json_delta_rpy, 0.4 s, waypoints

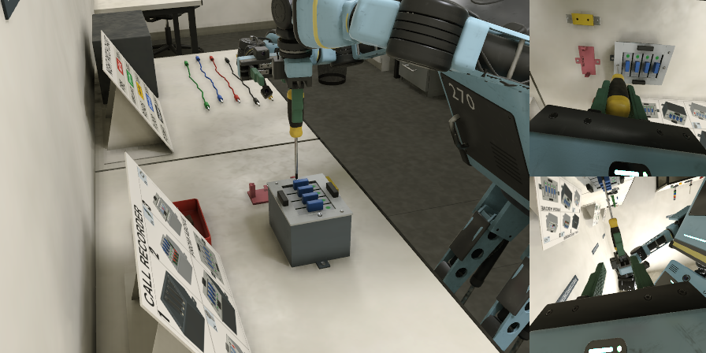R 478 -243 276, -1 100 0, -100 -1 0, 44. L 478 -66 260, 1 0 -100, 16 99 0, 29. Base. Camera 794 965 702, -20 -85 -48, -97 25 -4

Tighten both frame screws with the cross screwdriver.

{"right": {"position": {"x": 0.8, "y": 0.7, "z": 0.0}}, "left": {"position": {"x": 0.3, "y": 0.2, "z": -2.0}, "rotation": {"roll": 0.0, "pitch": 0.3, "yaw": -7.5}, "grip": 0.00}, "base": {"forward": -0.6, "left": 0.4, "turn_left": 0.0}}
